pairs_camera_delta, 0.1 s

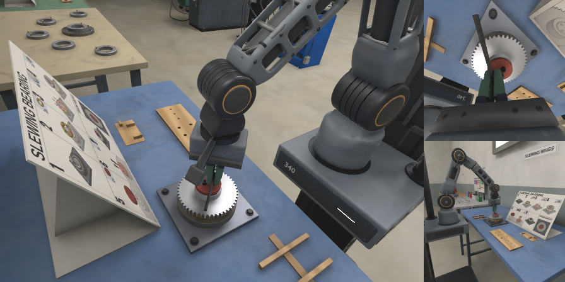R 6 65 507, -8 77 64, -98 -18 9, 5. Base. Camera 482, 8 -77 -63

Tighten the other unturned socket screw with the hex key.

position x=+0 y=+3 z=+3 grip=-4 | base forward=+0 left=+0 turn_left=+0.0
